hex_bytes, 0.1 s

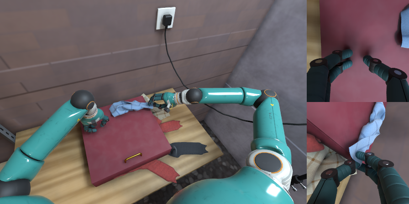R 41 609 519, -78 57 25, -54 -82 18, 0, tips 0 -2 145, 12 4 148, -12 3 146. L -208 621 370, -3 98 18, 89 -6 46, 20, tips 0 19 145, 12 -18 147, -12 -18 147. Base. Camera 1447, 6 75 65, 100 -8 0

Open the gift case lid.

7F47E17EA800800800FFF800800800800800800800800800800800800800800800C43800800800800800800800800800800800800
